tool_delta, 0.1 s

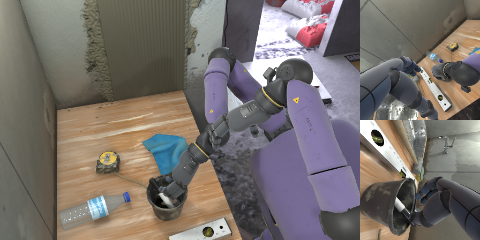R -34 816 556, -69 71 12, -25 -8 -96, 30, tips 17 17 106, 26 63 107, 7 63 107. L 131 595 538, 0 100 0, 97 0 24, 83, tips 17 11 104, 26 -92 107, 7 -92 107. Camera 933, 0 71 71, 100 0 0

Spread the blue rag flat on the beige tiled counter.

R482477490501511500512t500493500i500508500m500508500 L500500500500500500500
